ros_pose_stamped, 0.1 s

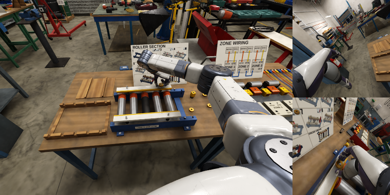R 620 -397 135, 1 0 -100, -20 -98 0, 39, tips 15 20 125, 23 74 125, 6 74 125, -10 40 66, -22 39 59. L 441 395 484, 42 0 -91, -91 0 -42, 96, tips 15 12 123, 21 -106 124, 4 -106 125, -13 -107 122, -28 -104 102. Base. Camera 122 -36 651, 61 -31 -72, -45 -89 0
right_pose: {position: {x: 0.6201, y: -0.3966, z: 0.1353}, orientation: {x: -0.995, y: 0.101, z: -0.003, w: 0.001}}
right_gripper: {position: 0.0389}
right_thumb: {thumb_x: 0.0151, thumb_y: 0.0199, thumb_z: 0.1246}
right_index: {index_x: 0.0235, index_y: 0.0740, index_z: 0.1255}
right_middle: {middle_x: 0.0062, middle_y: 0.0737, middle_z: 0.1254}
right_ring: {ring_x: -0.0097, ring_y: 0.0402, ring_z: 0.0659}
right_little: {little_x: -0.0216, little_y: 0.0393, little_z: 0.0595}
left_pose: {position: {x: 0.4410, y: 0.3955, z: 0.4845}, orientation: {x: -0.690, y: 0.691, z: -0.154, w: 0.153}}
left_gripper: {position: 0.0960}
left_thumb: {thumb_x: 0.0150, thumb_y: 0.0120, thumb_z: 0.1231}
left_index: {index_x: 0.0211, index_y: -0.1057, index_z: 0.1242}
left_middle: {middle_x: 0.0040, middle_y: -0.1062, middle_z: 0.1253}
left_ring: {ring_x: -0.0126, ring_y: -0.1069, ring_z: 0.1215}
left_little: {little_x: -0.0282, little_y: -0.1044, little_z: 0.1022}
base: {forward: 0.0000, left: 0.0000, turn_left: 0.000}

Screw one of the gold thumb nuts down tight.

right_pose: {position: {x: 0.6198, y: -0.3977, z: 0.1340}, orientation: {x: -0.992, y: -0.123, z: -0.002, w: 0.001}}
right_gripper: {position: 0.0391}
right_thumb: {thumb_x: 0.0155, thumb_y: 0.0198, thumb_z: 0.1247}
right_index: {index_x: 0.0236, index_y: 0.0742, index_z: 0.1255}
right_ring: {ring_x: -0.0097, ring_y: 0.0402, ring_z: 0.0657}
right_little: {little_x: -0.0214, little_y: 0.0400, little_z: 0.0591}
left_pose: {position: {x: 0.4410, y: 0.3953, z: 0.4843}, orientation: {x: -0.690, y: 0.691, z: -0.153, w: 0.153}}
base: {forward: 0.0000, left: 0.0001, turn_left: 0.000}
